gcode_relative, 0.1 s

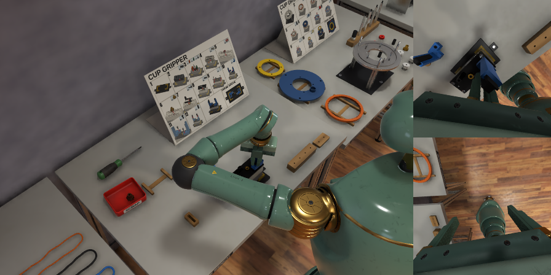R 330 -360 233, 0 0 -100, -77 -64 0, 110. L 398 235 123, 0 0 -100, -46 -89 0, 8. Base. Camera -325 598 1184, 62 -17 -76, -26 -97 0

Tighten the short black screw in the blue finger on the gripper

T2 G91 G1 X0.0 Y0.0 Z0.0 A0.2 B0.0 C-11.8 S0.0
